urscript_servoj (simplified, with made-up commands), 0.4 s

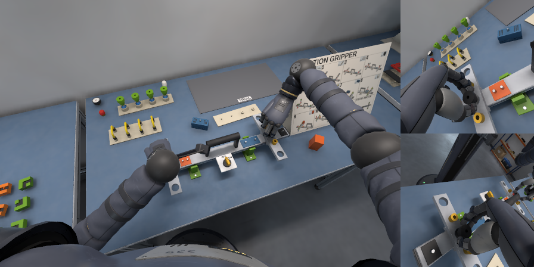R joints 58 24 -55 51 85 -109 -125, 536 -215 107, 0 1 -100, -85 52 0, 22, tips 15 27 125, 24 63 126, 6 65 126, -10 40 66, -22 39 59. L joints 0 18 -40 130 -22 -105 63, 377 141 107, 0 0 -100, -88 -48 0, 22, tips 14 -27 125, 24 -63 126, 7 -65 126, -10 -41 66, -21 -39 60. Torso joints 811. Base. Head 6 57. Camera 120 7 689, 54 6 -84, 10 -99 0
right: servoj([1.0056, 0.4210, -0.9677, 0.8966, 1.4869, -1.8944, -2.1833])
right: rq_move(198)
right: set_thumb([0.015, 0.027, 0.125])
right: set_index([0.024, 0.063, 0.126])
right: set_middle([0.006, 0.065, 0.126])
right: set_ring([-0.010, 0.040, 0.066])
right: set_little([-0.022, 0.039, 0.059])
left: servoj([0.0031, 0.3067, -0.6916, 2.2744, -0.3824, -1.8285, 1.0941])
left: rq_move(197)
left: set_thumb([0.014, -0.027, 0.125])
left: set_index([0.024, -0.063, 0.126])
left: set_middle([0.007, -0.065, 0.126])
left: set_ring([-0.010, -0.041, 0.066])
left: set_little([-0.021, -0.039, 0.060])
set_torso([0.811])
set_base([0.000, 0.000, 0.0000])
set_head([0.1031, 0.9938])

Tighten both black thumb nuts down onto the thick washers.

right: servoj([0.9813, 0.4432, -0.9337, 0.9276, 1.5010, -1.8599, -2.0862])
right: rq_move(245)
right: set_thumb([0.016, 0.050, 0.117])
right: set_index([0.022, 0.052, 0.122])
right: set_middle([0.006, 0.054, 0.121])
right: set_ring([-0.010, 0.040, 0.061])
right: set_little([-0.020, 0.040, 0.055])
left: servoj([-0.0017, 0.3523, -0.6835, 2.2965, -0.3192, -1.7757, 1.0417])
left: rq_move(245)
left: set_thumb([0.018, -0.057, 0.113])
left: set_index([0.022, -0.050, 0.120])
left: set_middle([0.005, -0.049, 0.118])
left: set_ring([-0.010, -0.041, 0.061])
left: set_little([-0.020, -0.040, 0.055])
set_head([0.1016, 0.9934])
